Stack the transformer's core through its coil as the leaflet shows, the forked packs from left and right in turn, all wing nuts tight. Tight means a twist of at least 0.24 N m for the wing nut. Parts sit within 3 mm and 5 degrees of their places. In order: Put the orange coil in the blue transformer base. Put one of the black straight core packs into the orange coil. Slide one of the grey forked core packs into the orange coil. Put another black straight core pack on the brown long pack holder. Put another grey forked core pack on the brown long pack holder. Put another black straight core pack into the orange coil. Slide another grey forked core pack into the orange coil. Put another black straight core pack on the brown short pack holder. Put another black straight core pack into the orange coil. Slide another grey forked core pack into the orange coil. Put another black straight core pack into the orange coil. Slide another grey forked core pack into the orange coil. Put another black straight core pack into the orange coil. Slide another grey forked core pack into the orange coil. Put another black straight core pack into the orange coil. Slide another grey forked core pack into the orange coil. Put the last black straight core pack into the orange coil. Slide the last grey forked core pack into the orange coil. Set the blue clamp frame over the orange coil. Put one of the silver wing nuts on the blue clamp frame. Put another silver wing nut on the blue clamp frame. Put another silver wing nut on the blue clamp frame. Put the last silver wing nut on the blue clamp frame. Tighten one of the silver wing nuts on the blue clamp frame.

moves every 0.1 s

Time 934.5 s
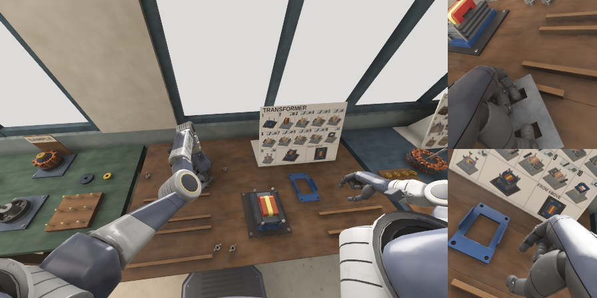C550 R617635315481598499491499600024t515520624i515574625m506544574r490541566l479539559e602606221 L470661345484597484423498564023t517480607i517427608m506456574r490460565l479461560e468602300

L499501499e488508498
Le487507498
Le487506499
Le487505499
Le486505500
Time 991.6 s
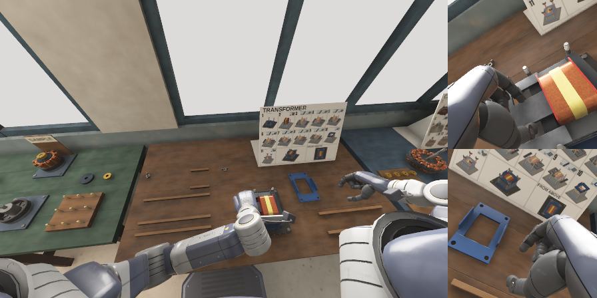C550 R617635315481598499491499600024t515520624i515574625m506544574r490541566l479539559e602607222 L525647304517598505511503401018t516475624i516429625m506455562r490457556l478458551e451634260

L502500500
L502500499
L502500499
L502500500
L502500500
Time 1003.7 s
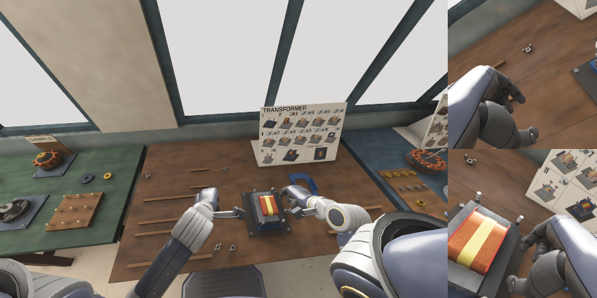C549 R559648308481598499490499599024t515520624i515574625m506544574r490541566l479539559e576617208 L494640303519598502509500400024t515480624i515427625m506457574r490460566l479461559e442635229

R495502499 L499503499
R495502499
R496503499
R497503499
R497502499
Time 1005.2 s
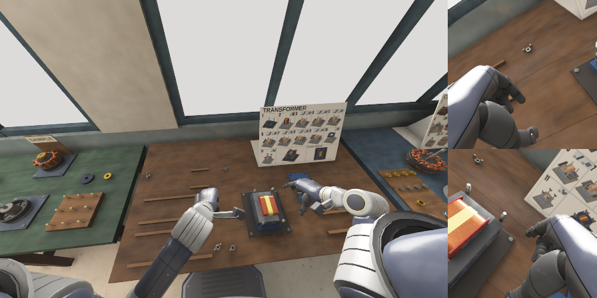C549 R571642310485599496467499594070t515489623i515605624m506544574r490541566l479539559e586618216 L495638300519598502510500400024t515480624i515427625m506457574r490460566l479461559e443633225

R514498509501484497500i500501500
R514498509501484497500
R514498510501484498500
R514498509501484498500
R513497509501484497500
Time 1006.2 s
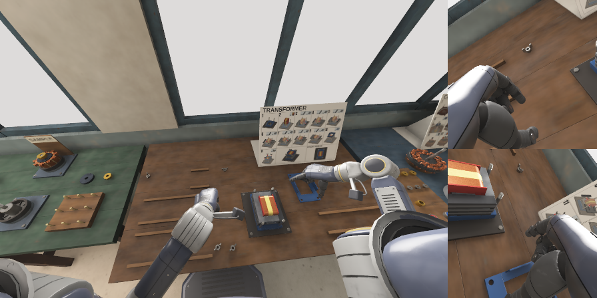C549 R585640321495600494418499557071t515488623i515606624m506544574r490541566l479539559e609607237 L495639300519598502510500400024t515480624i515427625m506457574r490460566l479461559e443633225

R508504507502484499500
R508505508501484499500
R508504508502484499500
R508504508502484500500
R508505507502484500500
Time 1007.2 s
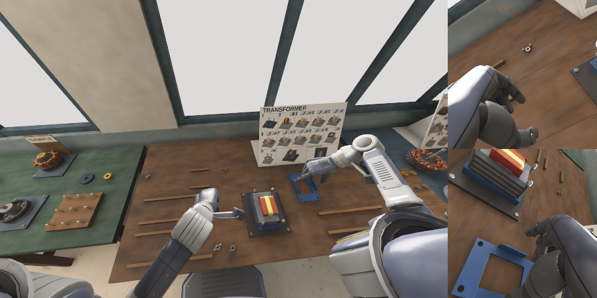C549 R594645330499600499400499499071t515488623i515606624m506544574r490541566l479539559e616597259 L495639300519598502510500400024t515480624i515427625m506457574r490460566l479461559e443633224

R505503504501490499500
R503502502501494500500
R501501500500497500500
hold
R499500499
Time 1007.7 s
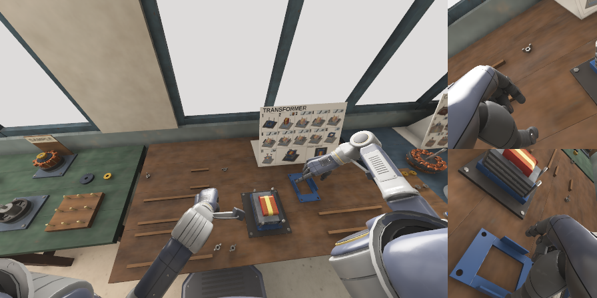C549 R596646332500600500401500488071t515488623i515606624m506544574r490541566l479539559e617595264 L495639300519598502510500400024t515480624i515427625m506457574r490460566l479461559e443633224

hold
hold
hold
R499500499
R499498499
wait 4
Ri501500500m500500501
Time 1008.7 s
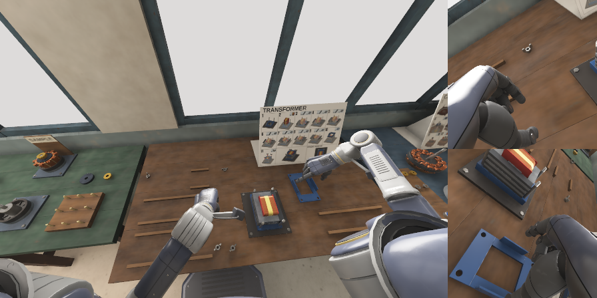C549 R596645332500600499401500488071t515488623i515606624m506544574r490541566l479539559e617595264 L495639300519598502510500400024t515480624i515427625m506457574r490460566l479461559e443633224

Ri503500500m500501511
Ri506500500m499514534
Ri507501500m499536546
Rm500557537
Rm501544517
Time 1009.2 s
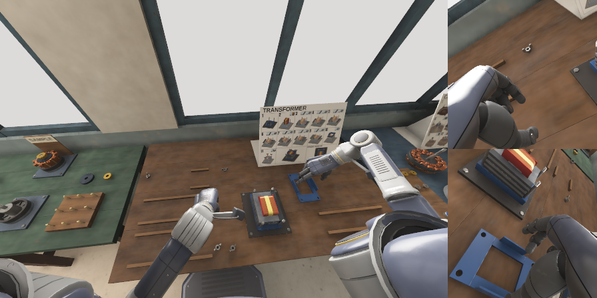C549 R596645332500600499401500488094t515488623i523606624m505588625r490541566l479539559e617595264 L495639300519598502510500400024t515480624i515427625m506457574r490460566l479461559e443633224

Rm501526502
Rm501512499
hold
hold
hold
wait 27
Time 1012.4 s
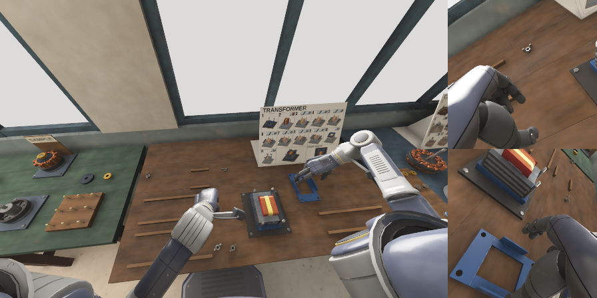C549 R596645332500600499401500488096t515488623i523606624m506606625r490541566l479539559e617595264 L495639300519598502510500400024t515480624i515427625m506457574r490460566l479461559e443633224

R499502499
R498505499501500500500
R498507500
R498508500
R498509500
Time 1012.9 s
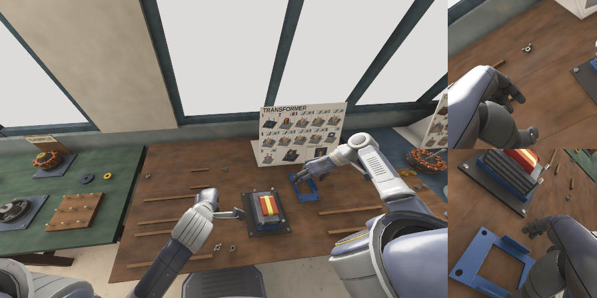C549 R595648332500600500401500488096t515488623i523606624m506606625r490541566l479539559e616596264 L495639300519598502510500400024t515480624i515427625m506457574r490460566l479461559e443633224

R498509500
R498506500501499499500
R498504499
R499502499500500500500
hold
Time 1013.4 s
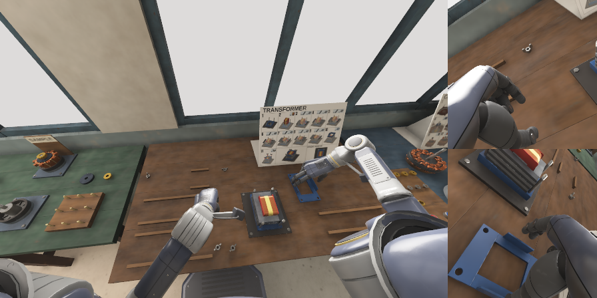C549 R595651332500600501401500488096t515488623i523606624m506606625r490541566l479539559e615597264 L495639300519598502510500400024t515480624i515427625m506457574r490460566l479461559e443633224

hold
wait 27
R499502499
R499503499
R499505499
R499506498
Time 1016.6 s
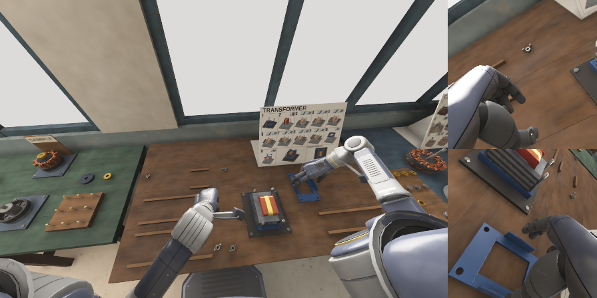C549 R595652332500600500401500488096t515488623i523606624m506606625r490541566l479539559e615597264 L495639300519598502510500400024t515480624i515427625m506457574r490460566l479461559e443633224

R499506498
R500505499
R500505500
R500505499
R499505499
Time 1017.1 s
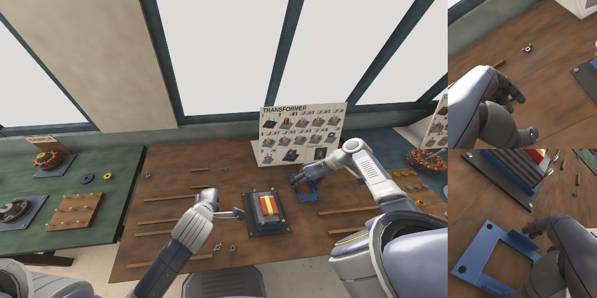C549 R595655332500600501401500488096t515488623i523606624m506606625r490541566l479539559e615598264 L495639300519598502510500400024t515480624i515427625m506457574r490460566l479461559e443633224

R499505499
R499505499
R499504499
R499503499
R499502499
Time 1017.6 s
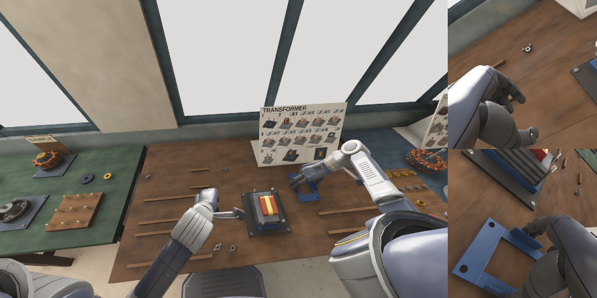C549 R595657332500600501401500488096t515488623i523606624m506606625r490541566l479539559e614599264 L495639300519598502510500400024t515480624i515427625m506457574r490460566l479461559e443633224

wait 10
Rt500502501i501498501m500498500
Rt500510501i501490501m500494500
hold
Rt500502501m500494501
Ri500500501m500494501
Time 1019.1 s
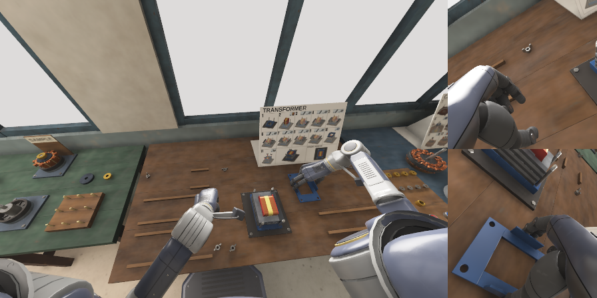C549 R595657332500600501401500488093t515492624i524600624m506601625r490541566l479539559e614599264 L495639300519598502510500400024t515480624i515427625m506457574r490460566l479461559e443633224

Rt500512502i499493502m500496501
Rt501529502i499487502m500492500r500500498l500501498
Rt502542500i499480502m500485500r500500497
Rt502542498i499477501m500482499l501500497
Rm500481499r500500497l501500498
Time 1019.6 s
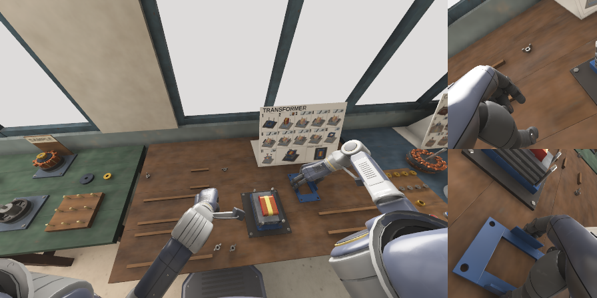C549 R595657332500600501401500488089t515496624i524600625m507600625r490541563l479539557e614599264 L495639300519598502510500400024t515480624i515427625m506457574r490460566l479461559e443633224

Rr500500497l501500498
R499498499l500500498
R499495499t501539499r500500497l500500498
R499492499
R499492499i498476502r500501497l500501498
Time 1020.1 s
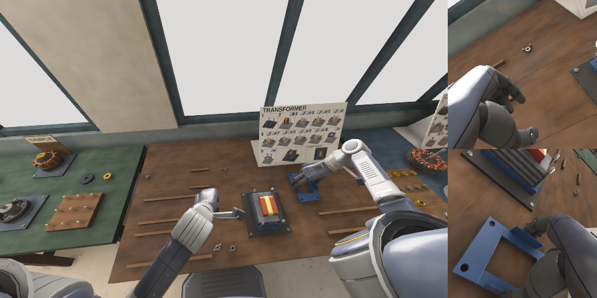C550 R593657334500600501401500488089t515496624i524600624m507600625r490540559l479539554e612601266 L494641302519598502509500400024t515480624i515427625m506457574r490460566l479461559e441635227

hold
R499496499
Rr499501498l500501499
hold
hold
R499498499
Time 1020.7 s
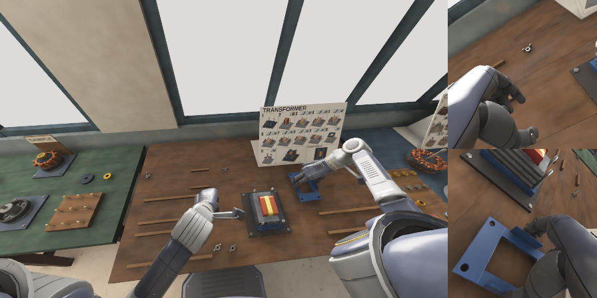C549 R595654332500600501401500488089t515496624i524600624m507600625r490542556l478541551e614598264 L495639300519598502510500400024t515480624i515427625m506457574r490460566l479461559e443633224

R498497499
R497495498
R497493497
R495492496
R492491495
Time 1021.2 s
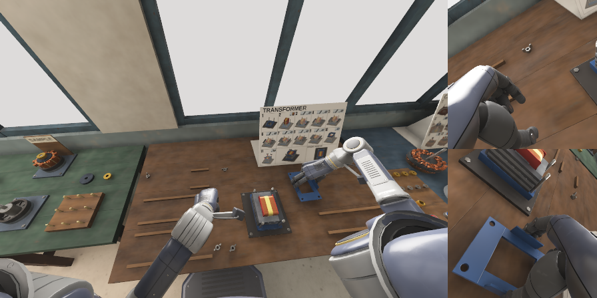C549 R593652331500600501401500488089t515496624i524600624m507600625r490542556l478541551e615598263 L495639300519598502510500400024t515480624i515427625m506457574r490460566l479461559e443633224

R490490494
R488488493
R487488492
R486488492500501501500
R486489492
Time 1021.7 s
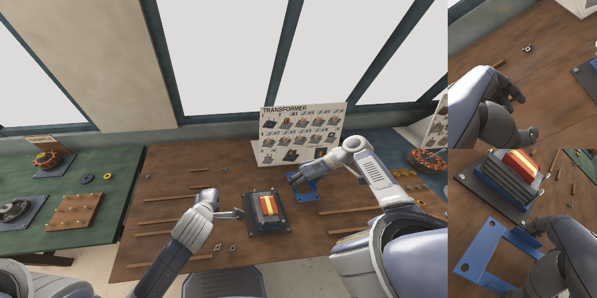C549 R587646328500600501401500488089t515496624i524600624m507600625r490542556l478541551e615599259 L495639300519598502510500400024t515480624i515427625m506457574r490460566l479461559e443633224

R486489491
R485489491
R485488491501500500500
R485488491
R485488491
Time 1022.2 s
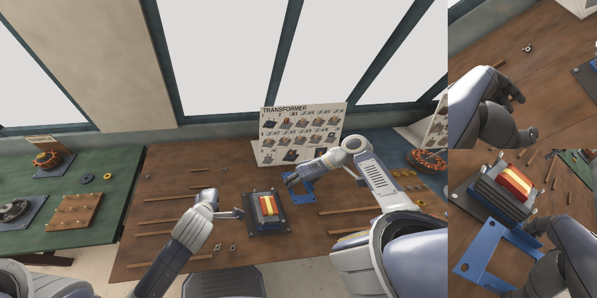C549 R580640324500600502401500489089t515496624i524600624m507600625r490542556l478541551e615599255 L495639300519598502510500400024t515480624i515427625m506457574r490460566l479461559e443633224

R485488491500501500500
R485488492
R486490493
R488491493
R490492494500500501500
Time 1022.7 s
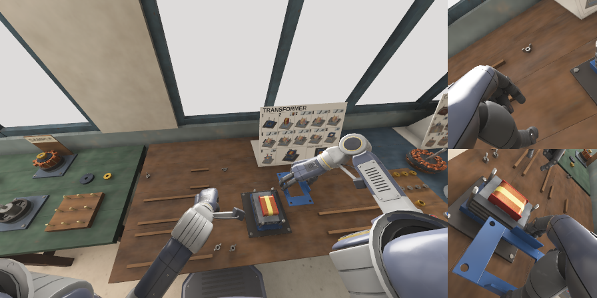C549 R573635320500600502401500489089t515496624i524600624m507600625r490542556l478541551e615600253 L495639300519598502510500400024t515480624i515427625m506457574r490460566l479461559e443633224

R492493495
R494494495
R496496496t503539499i499476502m499481499r500501499l500501499
R497497498
hold
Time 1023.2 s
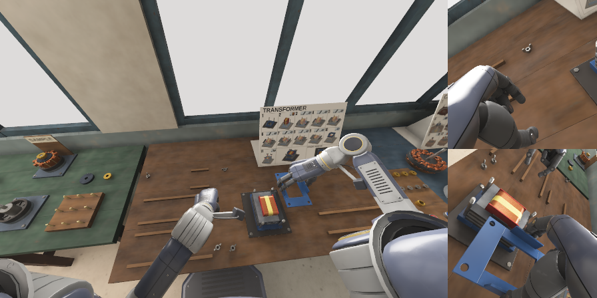C549 R570633318499600502401499489089t516496624i524600624m506600625r490543556l478542551e615600253 L495639300519598502510500400024t515480624i515427625m506457574r490460566l479461559e443633224

hold
hold
R498499498
R497499497
R495500496
R493500495
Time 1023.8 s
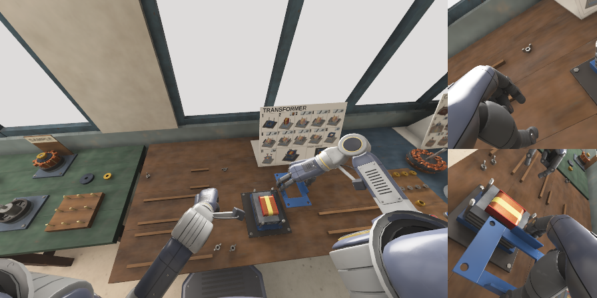C549 R569633318499600501401499490089t516496624i524600624m506600625r490543555l478542551e615600252 L495639300519598502510500400024t515480624i515427625m506457574r490460566l479461559e443633224

R490499494
R488499493
R487500491t501539499
R486500490e495507496
R485499490e495507497
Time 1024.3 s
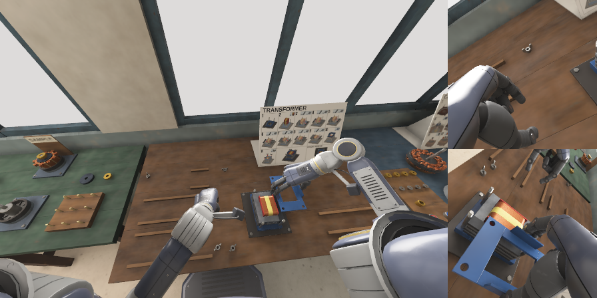C549 R563633314499600502401499489089t516496624i524600624m506600625r490543555l478542551e613603251 L495639300519598502510500400024t515480624i515427625m506457574r490460566l479461559e443633224

R485499491501500500500e498504497
R486499491
R486499491
R485499490
R485498490
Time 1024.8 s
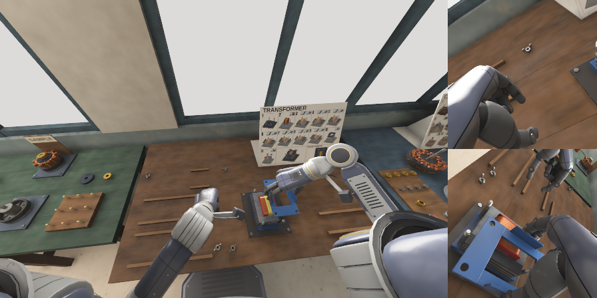C550 R554635312499600502401499490089t516496624i524600625m506600625r490543555l478542551e610607251 L494641303519598502509500400024t515480624i515427625m506457574r490460566l479461559e441635228

R486499491
R487500491
R487499492
R488499493
R489500493
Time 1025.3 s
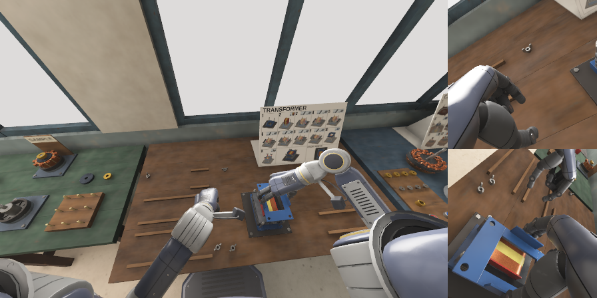C550 R547635308499600502401499490089t516496624i524600625m506600625r490543555l478542551e609609251 L494641303519598502509500400024t515480624i515427625m506457574r490460566l479461559e441635228

R490501494
R492501495
R494501496
R496500497t500539499
hold
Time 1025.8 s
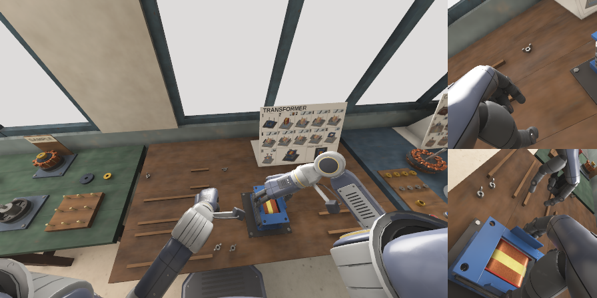C550 R543636306499600502401499490089t515496624i524600625m506600625r490543555l478542551e608610250 L494641303519598502509500400024t515480624i515427625m506457574r490460566l479461559e441635228

hold
hold
R498500498
hold
R498500498
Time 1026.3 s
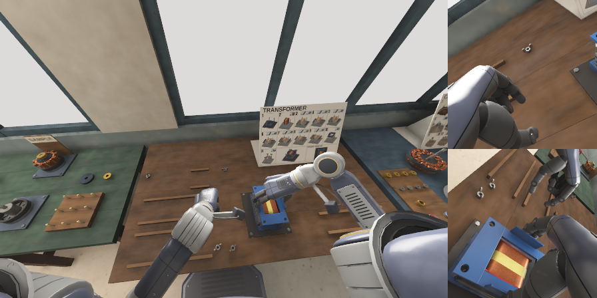C550 R543636306499600502401499490089t514496624i524600625m506600625r490543555l478542551e608610250 L494641303519598502509500400024t515480624i515427625m506457574r490460566l479461559e441635228

R498501498
hold
R499501498
R499502499
R499501499
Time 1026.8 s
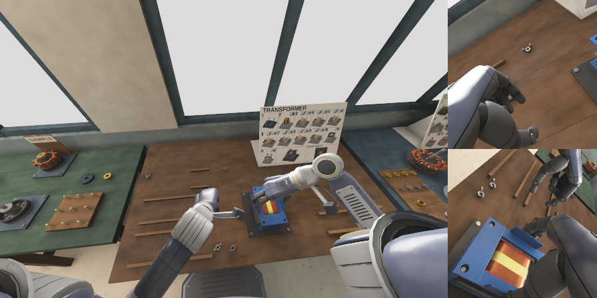C550 R542637306499600502401499490089t514496624i524600625m506600625r490543555l478542551e607611250 L494641303519598502509500400024t515480624i515427625m506457574r490460566l479461559e441635228

hold
Rt503539499
hold
hold
R500500499
R500500499500501500500
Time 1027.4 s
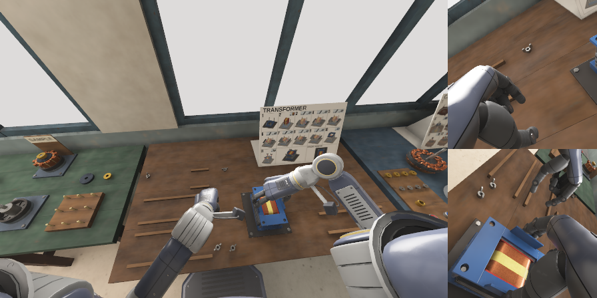C550 R543637306499600502401499490089t515496624i524600625m506600625r490543555l478542551e607611250 L494641303519598502509500400024t515480624i515427625m506457574r490460566l479461559e441635228

R500501499
R499502499
R499502499
R499503499
R499503499
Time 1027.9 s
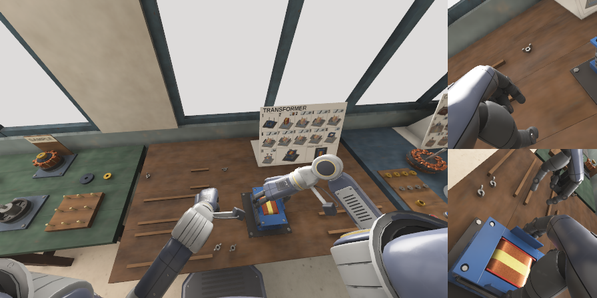C550 R543639306499600502400499491089t515496624i524600625m506600625r490543555l478542551e607611249 L494641303519598502509500400024t515480624i515427625m506457574r490460566l479461559e441635228

R499503499
R499503499
R499503499
R499503499
R500503499
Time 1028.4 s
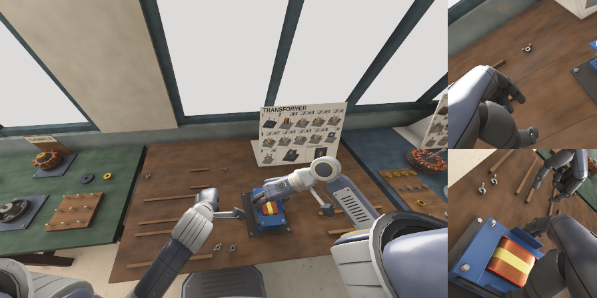C550 R543641306499600502400499491089t515496624i524600625m506600625r490543555l478542551e606612248 L494641303519598502509500400024t515480624i515427625m506457574r490460566l479461559e441635228

R500503499
R499502499
R499502498
R500502498
R499499499
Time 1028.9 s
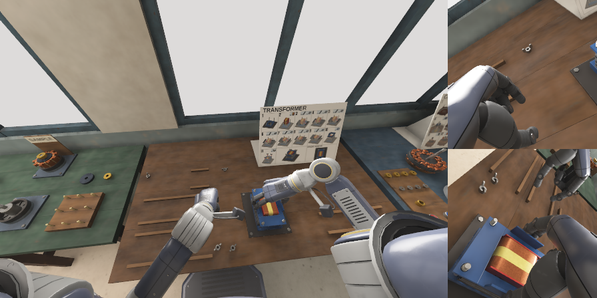C550 R543642306499600502400499491089t515496624i524600625m506600625r490543555l478542551e606612247 L494641303519598502509500400024t515480624i515427625m506457574r490460566l479461559e441635228

hold
hold
hold
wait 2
R500500498
R500501498
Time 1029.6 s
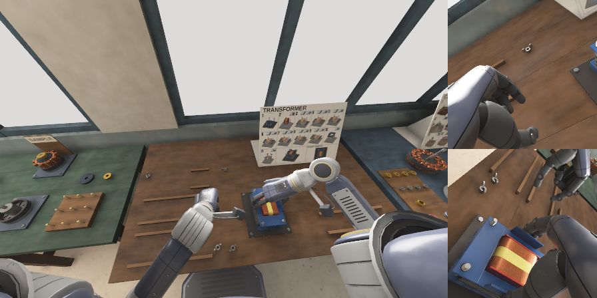C550 R543642306499600502400499491089t515496624i524600625m506600625r490543555l478542551e606612248 L494641303519598502509500400024t515480624i515427625m506457574r490460566l479461559e441635228

hold
R499502499
hold
hold
R499499499
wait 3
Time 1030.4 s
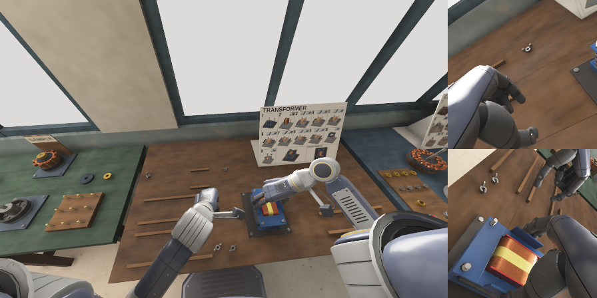C550 R543642306499600502400499491089t515496624i524600625m506600625r490543555l478542551e606612248 L494641303519598502509500400024t515480624i515427625m506457574r490460566l479461559e441635228

R499501499t501524501i499485502m500488500
Rt500504500i500498500m500498500
Rt500499500i500501500m500501500
Rt500497500i500502500m500502500
Rt500496500i500503500m500503500
Rt500495499i500504500m500504500r500499502l500499501
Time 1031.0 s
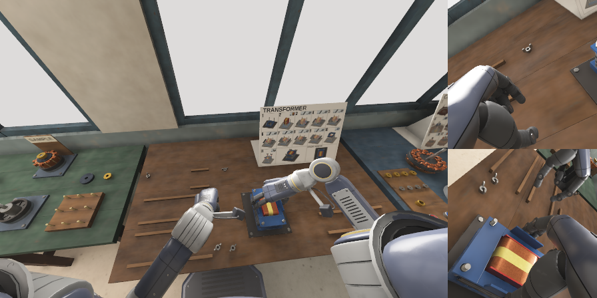C550 R543642306499600502400499491096t515491624i524604624m507604625r490543555l478542551e606612248 L494641303519598502509500400024t515480624i515427625m506457574r490460566l479461559e442635228

Rt500495499i500504500l501497503
Rt500497499i499501500r500500505l500499504
Rt500499500r500499504l501498504
R500501499r500499507l501499505
Rl500500503
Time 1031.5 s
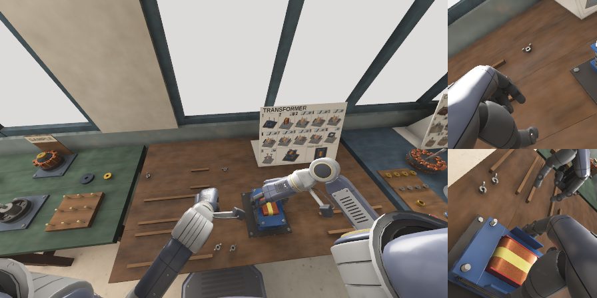C550 R543642306499600502400499491096t515487623i524606624m507606625r490541563l479539557e606612248 L494641303519598502509500400024t515480624i515427625m506457574r490460566l479461559e442635228

Rr500499504l500500503
Ri500499500r500500502
hold
Rl500500501
hold
Ri500501500
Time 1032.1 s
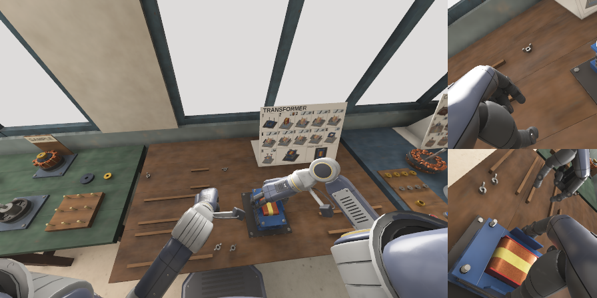C549 R543642306499600502400499491096t515487623i524605625m507606625r490540566l478539559e606612248 L494641303519598502509500400024t515480624i515427625m506457574r490460566l479461559e442635228

hold
hold
hold
R499499499i500501500
R499496499
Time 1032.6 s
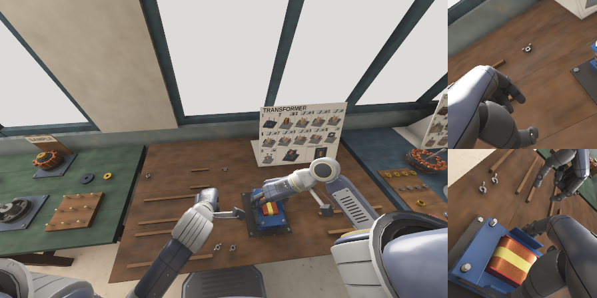C550 R543642306499600502400499491096t515488623i524606624m507606625r490541566l478539559e606612248 L494641303519598502509500400024t515480624i515427625m506457574r490460566l479461559e442635228

R499492499
R499489498
R499485499
R499482499i500499500
R499483499
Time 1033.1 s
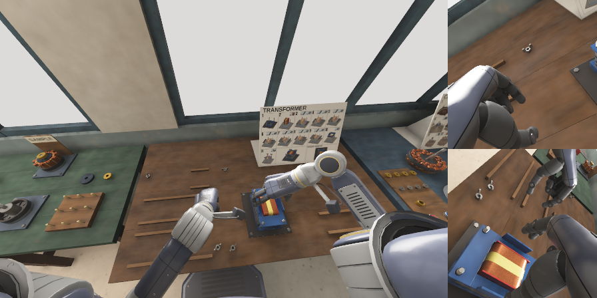C550 R543633306499600502400499491096t515488623i524606624m507606625r490541566l478539559e608610251 L494641303519598502509500400024t515480624i515427625m506457574r490460566l479461559e441635228

R499486500
R500493500
R499498499
hold
hold
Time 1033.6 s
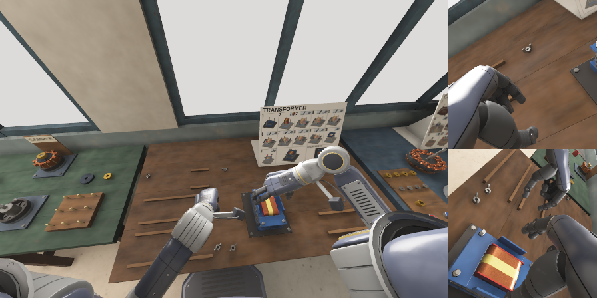C550 R543630306499600502400499491096t515488623i524605624m507606625r490541566l478539559e609608253 L494641303519598502509500400024t515480624i515427625m506457574r490460566l479461559e441635228

R508501501500502500500t500504501i500493501m500496500 L500503506500500501500t500496500i500504500
R517501504500503500500t500512501i500484501m500488500 L501505514500499501500
R525501506499504500500t500511501i500485501m500488500 L502506522500498502500t501486497i502513497m500500497r500500498l500500498
R530501507499504500500t500513500i500487500m500488500 L503506526500498503500t500498500i500503500m500499500r499500500l500501500
R532501507500504499500t500512500i500494500m500489500 L503507528500498503500t501489498i501511498m500500498r500500498l500500499
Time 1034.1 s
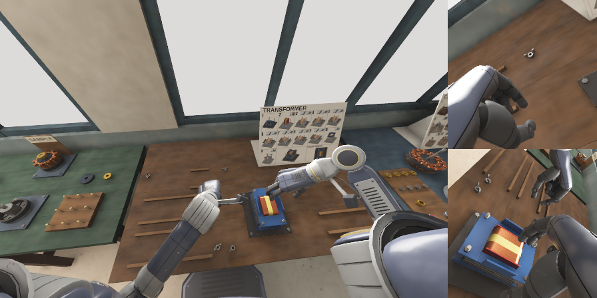C550 R555630310499600501400499497072t515502624i524587625m507591625r490541566l478539559e610607249 L495643313515599502512500401011t516472623i516435624m506456573r490460565l479461558e443636238

R531500506500505499500t500506500i500496500m500495500 L502507528499498502500t499505501i499495501m500500502r500500501l500500501
R531500507500505499500t500505500m500495500 L502507527499498502500i499495501l500500501
R531500508500504500500t500506500i500496500 L502507526500499503500
R531500508500505500500t500502500i500499500 L502506526501499503500t500503501
R532500507499505499500 L502506527500498502500
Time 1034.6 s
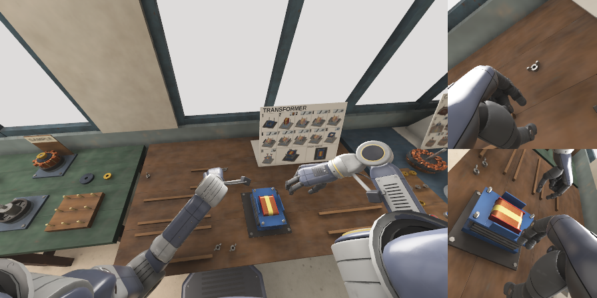C550 R573630314499600501400499506058t515511624i524583625m506585625r490541566l478539559e612604245 L496647329509600501515500401017t515476624i515431625m506457575r490460566l479461559e444635254

R532500507499504499500 L501507529500498502500
R531501508500504500500i500501500 L501507529500498502500
R531500508500505500500 L502507528500498503500
R532500507500505499500 L502507527500498503500
R532500507500505499500 L502507526500498502500
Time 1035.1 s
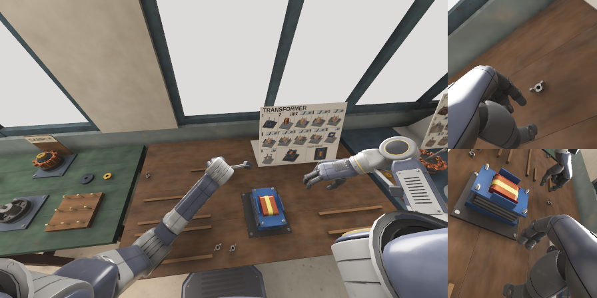C550 R591630318500600500401499515060t515509624i524584625m506585625r490541566l478539559e615599245 L497651345504600500519499402017t515476624i515431625m506457575r490460566l479461559e447631267

R531500508500504499500 L502507526500499502500
R532500508500504499500 L502506525500499502500
R532501508500505499500e502497511 L502506523500498502500
R529501507500504499500e499503513 L502505517
R525502506500504500500e501499512 L501503510501499501500
